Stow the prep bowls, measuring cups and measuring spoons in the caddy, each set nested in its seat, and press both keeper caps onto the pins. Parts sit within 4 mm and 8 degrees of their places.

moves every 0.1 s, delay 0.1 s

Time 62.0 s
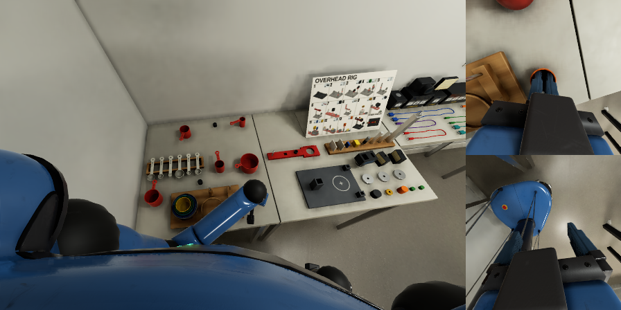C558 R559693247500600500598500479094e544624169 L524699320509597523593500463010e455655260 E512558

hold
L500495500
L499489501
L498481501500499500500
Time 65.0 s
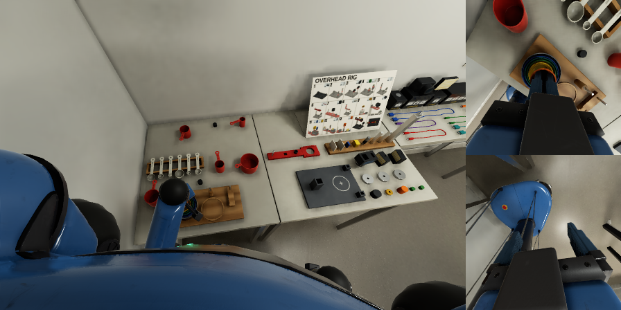C558 R559693247500600500598500479094e544624169 L452680310484597520579500562011e443648225 E512558

L500511498498499501500
L500517499
L500520500499500500500
L500515499
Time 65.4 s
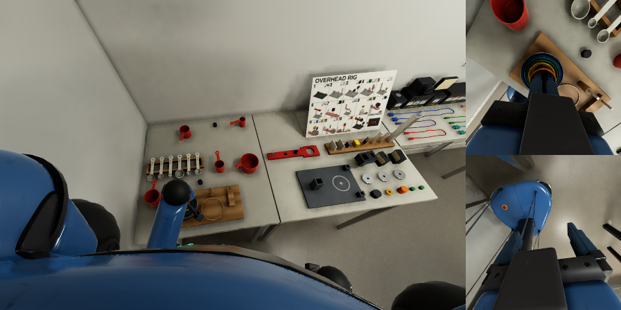C558 R559693247500600500598500479094e544624169 L452685310483597519578501563011e443648224 E512558

L500508499500500500495
L500504500500500500495
L500502499500500500495
hold
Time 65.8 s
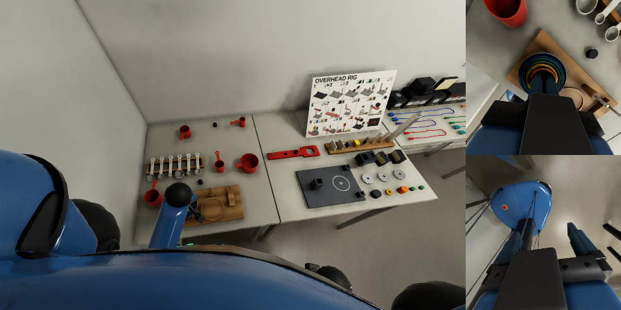C558 R559693247500600500598500479094e544624169 L452689310483597518578502563011e442648224 E512558

hold
L500499500500500500495
hold
hold
hold
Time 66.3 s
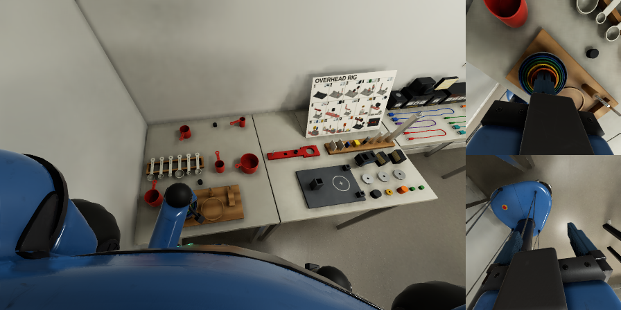C558 R559693247500600500598500479094e544624169 L452689310483597518578502563001e442647223 E512558

hold
hold
hold
R500498500 L500498500
R500492500e500492500 L500492500e500492501
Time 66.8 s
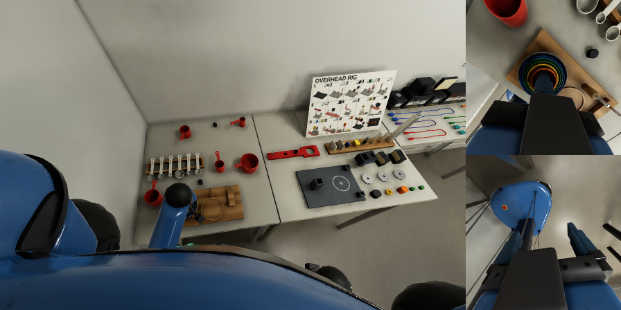C558 R559693247500600500598500479094e544624169 L452689310483597518578502563000e442647223 E512558

R500484500e500483500 L500484500e500483500
R500478500e500479500 L500478500e500479501
R500474500e500479499 L500474500e500480501
R500475500e500479499 L500475500e500480501
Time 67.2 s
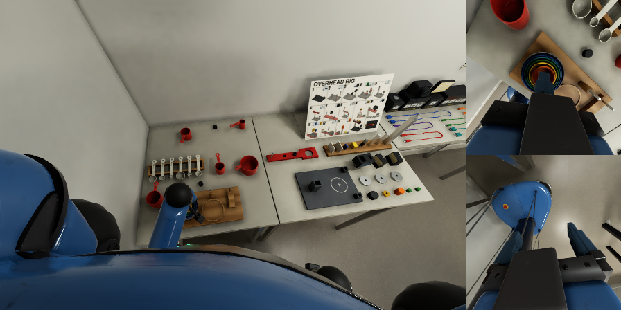C558 R559692247500600500598500479094e544624169 L452689310483597518578502563000e442647223 E512558

R500479500e500480500 L500479500e500480500
R500481500e500480500 L500481500e500480500
R500481500e500480500 L500481500e500480500
R500482500e500480500 L500482500e500480500
